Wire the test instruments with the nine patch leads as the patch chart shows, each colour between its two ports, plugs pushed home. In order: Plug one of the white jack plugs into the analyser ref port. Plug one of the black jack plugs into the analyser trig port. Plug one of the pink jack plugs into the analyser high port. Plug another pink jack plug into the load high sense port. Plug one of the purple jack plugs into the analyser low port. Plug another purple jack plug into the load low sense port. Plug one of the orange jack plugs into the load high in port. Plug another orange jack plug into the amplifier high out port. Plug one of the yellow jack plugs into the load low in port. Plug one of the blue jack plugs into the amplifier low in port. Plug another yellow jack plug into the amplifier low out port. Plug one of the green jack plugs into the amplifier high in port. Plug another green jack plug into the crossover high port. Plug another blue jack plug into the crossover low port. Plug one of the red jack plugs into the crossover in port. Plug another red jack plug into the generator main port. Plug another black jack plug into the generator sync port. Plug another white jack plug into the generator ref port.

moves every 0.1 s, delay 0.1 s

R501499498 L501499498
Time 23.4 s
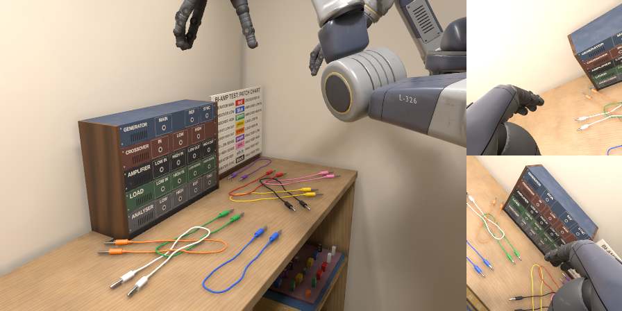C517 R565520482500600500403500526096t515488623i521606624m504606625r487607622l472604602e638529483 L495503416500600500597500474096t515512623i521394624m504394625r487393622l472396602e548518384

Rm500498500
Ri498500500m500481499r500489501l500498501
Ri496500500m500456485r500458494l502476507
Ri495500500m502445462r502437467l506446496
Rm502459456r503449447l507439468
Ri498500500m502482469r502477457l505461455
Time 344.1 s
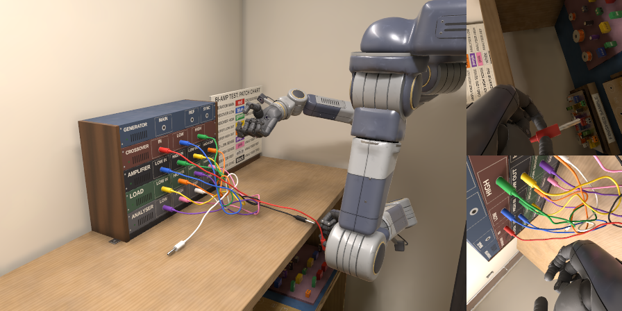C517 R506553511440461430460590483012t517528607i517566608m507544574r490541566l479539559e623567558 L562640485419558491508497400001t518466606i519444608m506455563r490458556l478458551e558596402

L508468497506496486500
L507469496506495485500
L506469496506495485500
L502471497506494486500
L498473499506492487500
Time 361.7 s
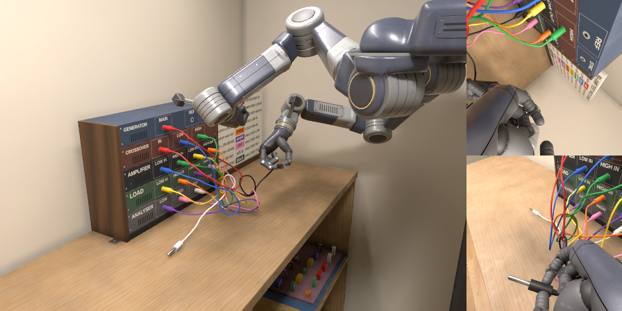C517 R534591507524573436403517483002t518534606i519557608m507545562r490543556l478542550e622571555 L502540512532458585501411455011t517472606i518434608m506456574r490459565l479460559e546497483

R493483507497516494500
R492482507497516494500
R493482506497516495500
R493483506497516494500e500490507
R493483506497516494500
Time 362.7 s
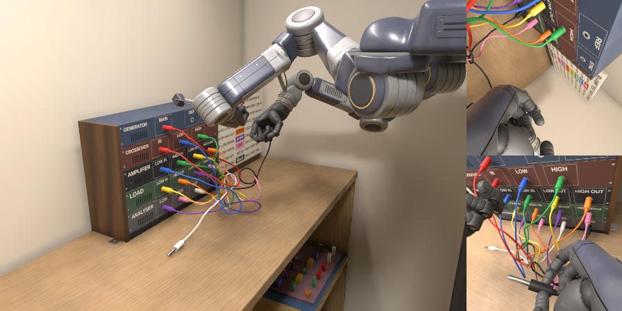C517 R524572515493562422417540538002t518534606i519557608m507545562r490543556l478542550e621562561 L502540512532458585501411455011t517472606i518434608m506456574r490459565l479460559e546497483

R493482505497516494500e493485507
R493482506497516494500
R493482506497516494500
R493482505497516494500
R493483505497516494500
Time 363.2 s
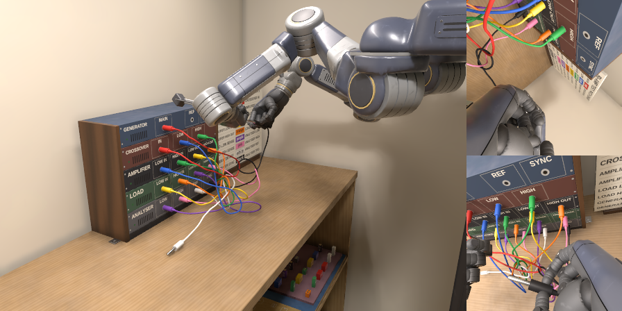C517 R519562519476559423437551559002t518534606i519557608m507545562r490543556l478542550e616555564 L502540512532458585501411455011t517472606i518434608m506456574r490459565l479460559e546497483

R493482505497516494500
R493481505497516494500
R493482505497516494500e487478503
R493482505497516494500e485478501
R493482505497516494500e485481499
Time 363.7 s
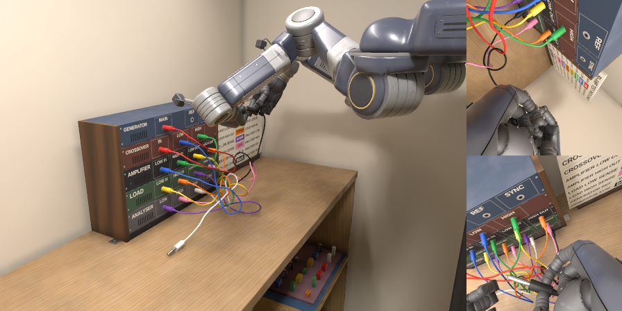C517 R514552523459558429464561571002t518534606i519557608m507545562r490543556l478542550e609545565 L502540512532458585501411455011t517472606i518434608m506456574r490459565l479460559e546497483

R493483504497516495500e485481498
R493485504498516494500
R492492505498516494500
R490501505497516494500
R490508505497516494500t500506498i502492495m500500501
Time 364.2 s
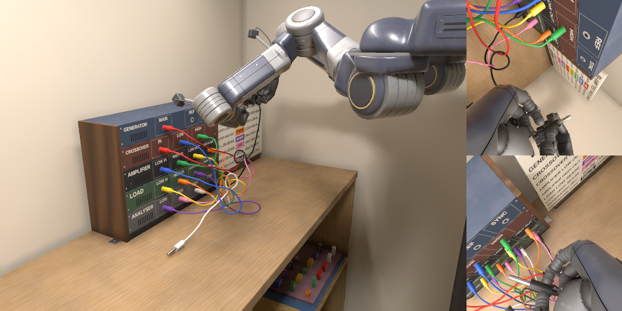C517 R509546527446560441495567574002t518534606i519557608m507545562r490543556l478542550e601534564 L502540512532458585501411455011t517472606i518434608m506456574r490459565l479460559e546497483

R490512505497516494500
R489514505497516494500
R489514506497516494500
R488513506498515495500e487496492
R487513506498513496500
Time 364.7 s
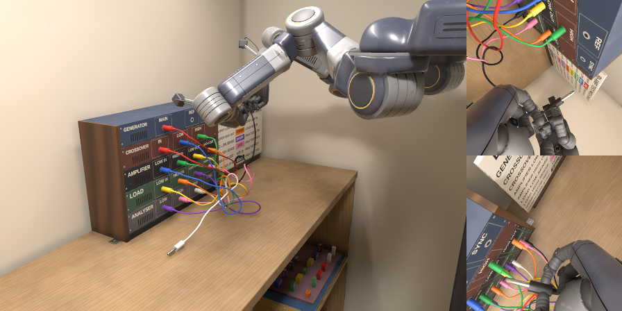C517 R503552530438563454522571567002t517534606i521557607m507545563r490543556l478542550e594534560 L502540512532458585501411455011t517472606i518434608m506456574r490459565l479460559e546497483

R486512507498510497500
R484512509499505498500
R484511509500502499500
R485509509t502508496i500491495
R489506506t502507497i500492496
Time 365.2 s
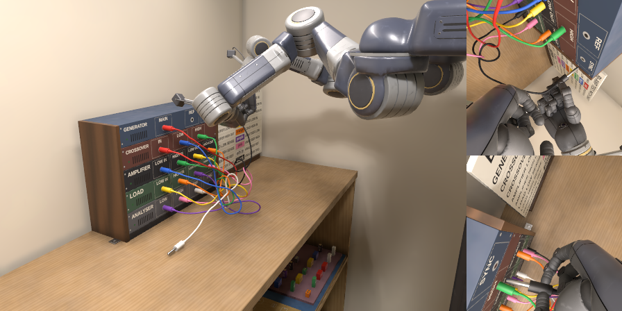C517 R493560536435566462536571561002t517534606i520557607m507545563r490543556l478542550e587533555 L501540512532458585501411455011t517472606i518434608m506456574r490459565l479460559e546497483

R496502502
hold
hold
hold
hold
R501499501
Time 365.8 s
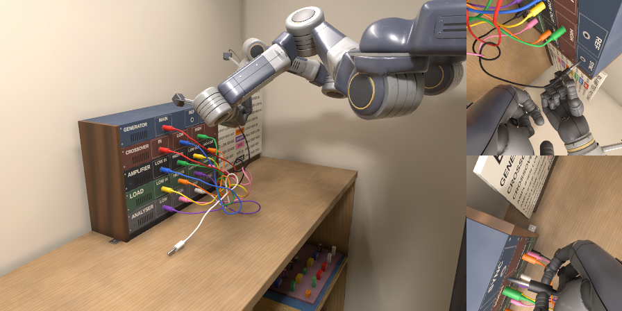C517 R491561537435566462536571561002t518534606i520557608m507545563r490543556l478542550e586533554 L502540512532458585501411455011t517472606i518434608m506456574r490459565l479460559e546497483

R500499503
R500499504
R500499503
R498499503
R497499502
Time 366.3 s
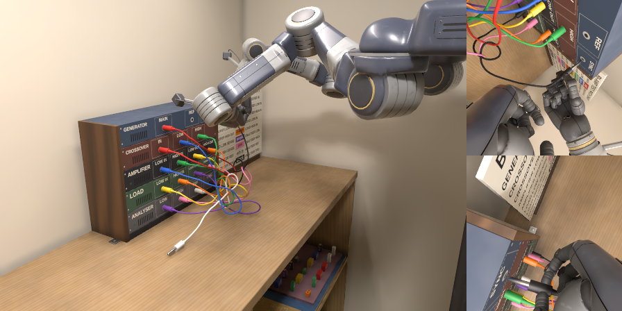C517 R490561539435566462536571561002t518534606i520557608m507545563r490543556l478542550e586533554 L502540512532458585501411455011t517472606i518434608m506456574r490459565l479460559e546497483

R497499500
R497499499501501501500
R497498498501503503500
R497498498502504504500
R497499500503505504500e502499501
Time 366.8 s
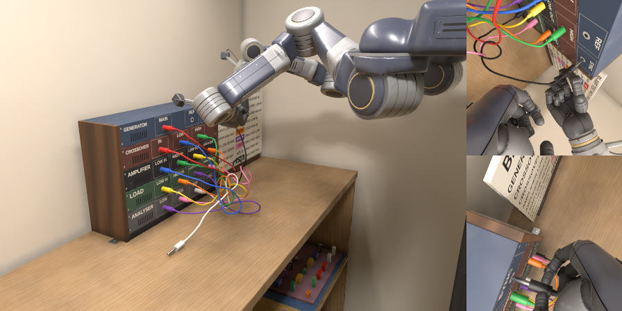C517 R488561539433565464536571561002t519534606i520557608m507545563r490543556l478542550e585533553 L501540512532458585501411455011t517472606i518434608m506456574r490459565l479460559e546497483

R498499501503505504500
R498499501503505505500t501509495i501491494
R498499501502504504500t501511494i501489493
R498499501t501512494i502488492
Rt501514493i502486491
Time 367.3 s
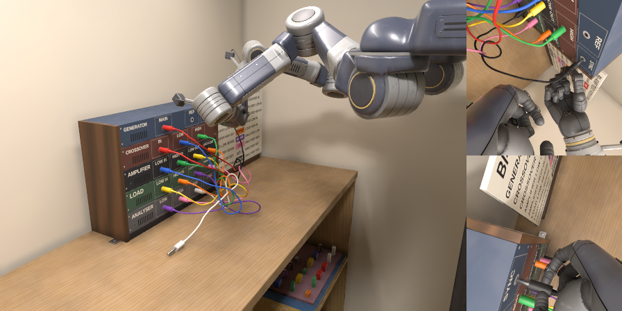C517 R486561540425561474536571561002t519534606i519557608m507545563r490543556l478542550e586533554 L502540512532458585501411455011t517472606i518434608m506456574r490459565l479460559e546497483

Rt502515492i504485490
Rt502516491i504484489
hold
hold
R497499501
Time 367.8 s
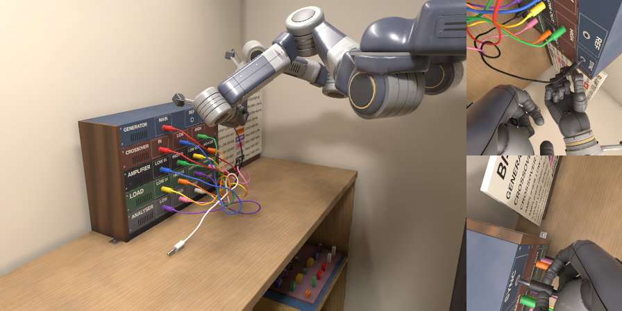C517 R486561540425561474536571561002t518534606i518557607m507545563r490543556l478542550e586533554 L502540512532458585501411455011t517472606i518434608m506456574r490459565l479460559e546497483

R494500503
R491499505
R491499505501500500500
R490499507
R488499508
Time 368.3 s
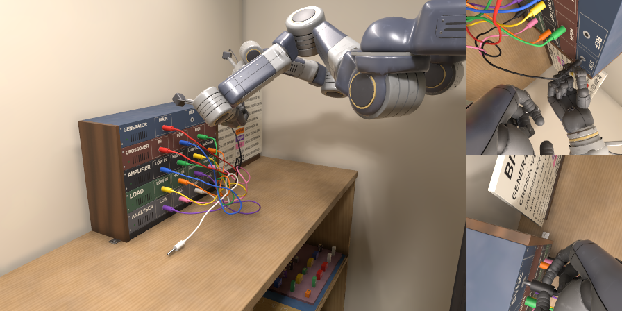C517 R484561541425561474536570561001t517535605i518557607m507545563r490543556l478542550e584533552 L502540512532458585501411455011t517472606i518434608m506456574r490459565l479460559e546497483

R489499507
R492499505
R493499505t503515492i504484490
hold
hold
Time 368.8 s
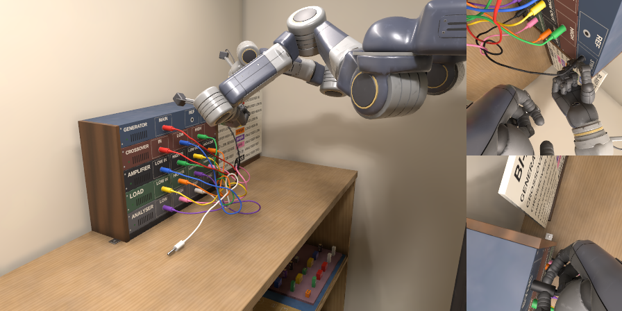C517 R481561543425561474536570561001t516535605i518558607m507545563r490543556l478542550e582532550 L502540511532458585501411455011t517472606i518434608m506456574r490459565l479460559e546497483

hold
R496499503 L495501490500496500500
R498500501500500500500t503512495i503487493 L490501479500492500500
R499500501t501504498i501495498 L485501468500488500500
Rt500499500i500501500 L483502461500485500500e483495491
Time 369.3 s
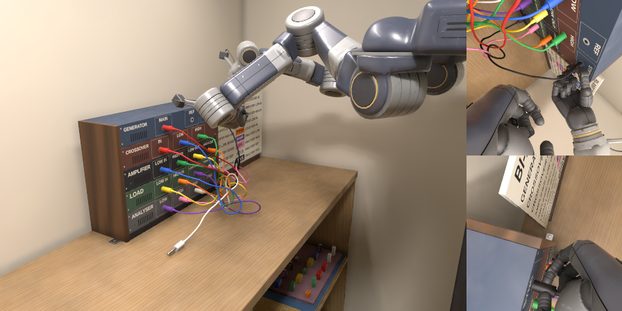C517 R481561543425561474536570561001t516535605i518558607m507545563r490543556l478542550e582532551 L500540507527458587503411455011t517472606i518434608m506456574r490459565l479460559e544497482

Rt500498500i500502500 L482502458500483500500e479492487
R500499502t500496500i499503500 L481502457500483500500e478493486
R508492503t500495502i499504500 L482502457500483500500e477496485
R517484503501498500500t501494501i499506500m500499505r500498504l500499503 L483501458500483500500e478497485
R521482493504493501500t502497501i500504500m500498507r500499504 L483500457500483500500e477499484
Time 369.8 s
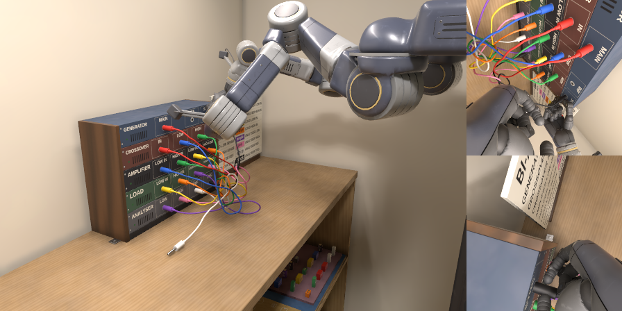C517 R482559544425561474536570561007t515531605i518562608m507545563r490543556l478542550e583532552 L488542485498458591517410459011t517472606i518434608m506456574r490459565l479460559e533494476

R520484481507487501500i500502500m500498507r500498507l501498506 L483501456500484500500e476500482
R517486475508485501500m500500506r500500504l500499503e509495508 L481501456500484501500e476501481
R515487473508485501500r500500504e507494506 L479501456500484500500e478502482
R515488474509484501500m500501503r500500502l500500502e505495505 L480501456500485500500e478504480
R514489474509484501500r500500502e504495503 L480501457500485500500e480504480
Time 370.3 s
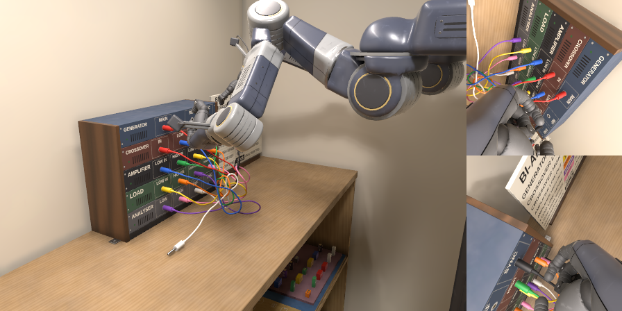C517 R492551534430563466520562576011t517528606i518565608m507543572r490541563l478540556e589529557 L476542460470458586529410467011t517472606i518434608m506456574r490459565l479460559e520494466

R512490473509485501500r500500502e501494501 L481500458500485500500e482503480
R508492473508485501500l501500502e498495499 L483501461500486500500e485502481
R501497471508484501500r500499501e493496495 L486501468500488500500
R494501471509484502500e491497493 L490500478500492500500
R490503471508485502500 L495499489500496500500
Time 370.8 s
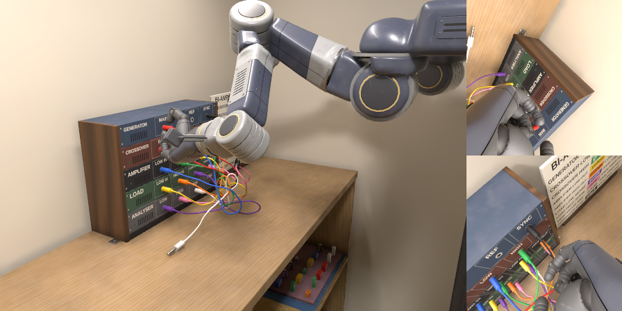C517 R497547519441568458494548587012t517528606i518565608m507544574r490541566l479539559e589526557 L465543438449458575537410475011t517472606i518434608m506456574r490459565l479460559e511496455

R490504471508485501500
R490504471509485501500
R490503470509485502500
R490504470508484502500e487496487
R489504470508485502500e487495486
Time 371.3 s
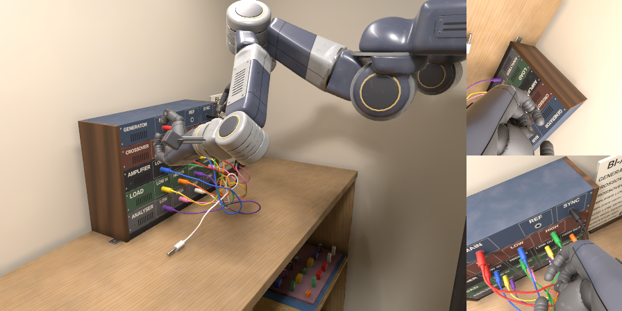C517 R491549504451574454469534589012t517528606i518565608m507544574r490540566l479539559e581525550 L463543435446459573537410477011t517472606i518434608m506456574r490459565l479460559e510496453

R489504470508485502500e486497484
R490504471509485501500e486498484
R490505471509485501500e487499483
R489508470508485502500e487500482
R486518470508485502500e487505480
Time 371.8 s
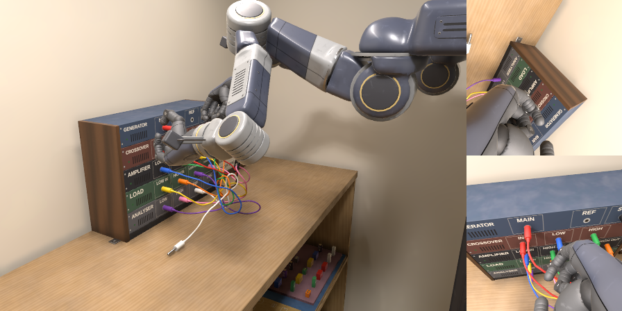C517 R484553485464581454440518578012t517528606i518565608m507544574r490540566l479539559e574523541 L463543435446459573537410477011t517472606i518434608m506456574r490459565l479460559e510496454

R483528470508486502500e486512476
R482535472507488502500e487516475
R482539473506489501500e488515474
R482540474506489501500e489516472
R483538476506489502500e491518471 L502498500
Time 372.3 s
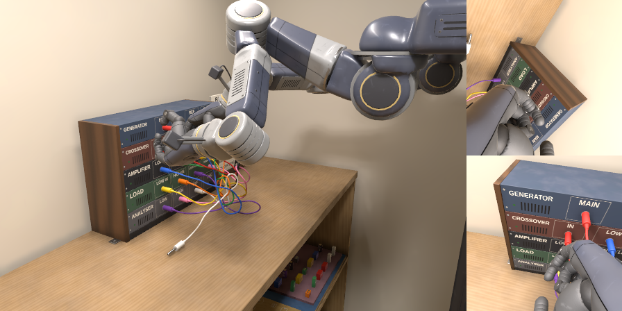C517 R474569469474587458422506562012t517528606i518565608m507544574r490540566l479539559e567529528 L463544435446459573537410477011t517472606i518434608m506456574r490459565l479460559e510496454

R487537482505491502500e494518475
R492536489503495501500e497516481
R496534497501498501500e499516488
R498532502500499501500e501516493
R500532505e502516495
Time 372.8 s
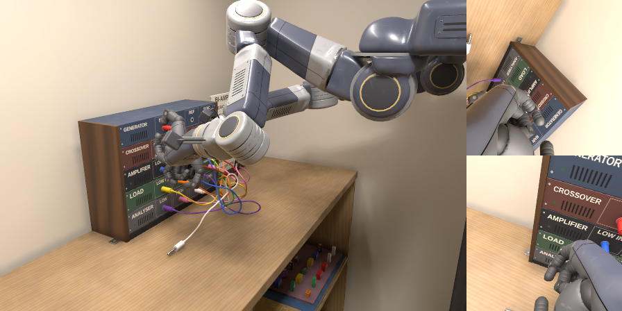C517 R467590461478590462414500550012t517528606i518565608m507544574r490540566l479539559e564537516 L463543435446458573537410477011t517472606i518434608m506456574r490459565l479460559e510496454

R501532505e502516494
R501531504e503515493
R501531504
R501528504
R501522504
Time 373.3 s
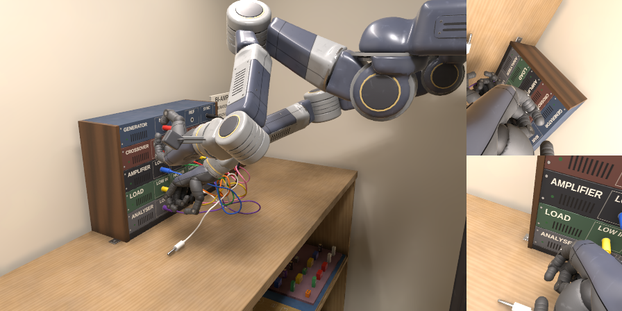C517 R467608463478590462413500550012t517528606i518565608m507544574r490540566l479539559e565546513 L463543435446459573537410477011t517472606i518434608m506456574r490459565l479460559e510496454

R502512503
hold
R502499500
hold
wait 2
L502499501
